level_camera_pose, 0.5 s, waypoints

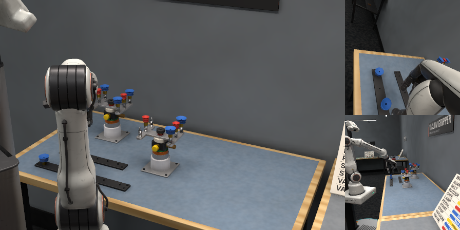R -338 790 1527, 1 100 -1, -35 1 94, 32, tips 21 30 176, 22 104 178, 9 62 105, -15 57 94, -30 56 84. Camera 917, 1 41 91, 100 -1 0
R416697632501600499465501594032t500500500i500500500m500500500r500500500l500500500

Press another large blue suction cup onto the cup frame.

R414713631500600500465500594032l500501499
